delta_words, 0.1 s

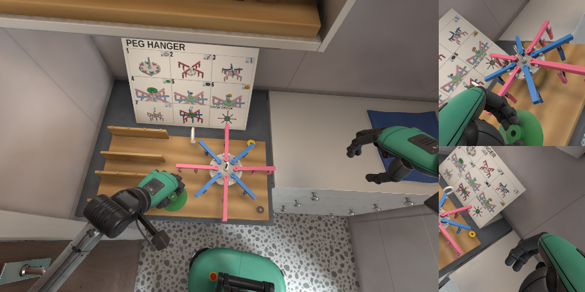R 315 399 140, 1 100 -1, -33 2 94, 40, tips 15 19 124, 23 74 125, 7 74 125, -10 41 66, -22 39 60. L -96 611 108, 6 100 -5, -55 -1 -83, 18, tips 14 -31 124, 23 -63 124, 6 -64 124, -10 -43 56, -22 -42 51. Base. Camera 747, 5 92 40, 100 -6 0

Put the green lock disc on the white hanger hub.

R right 0 close 1t500500500i500499500m500500500r500500500l500500500 L right 23 up 23 away 15 ccw 1 close 15t501482494i499509497m500510496r500501500l500500500
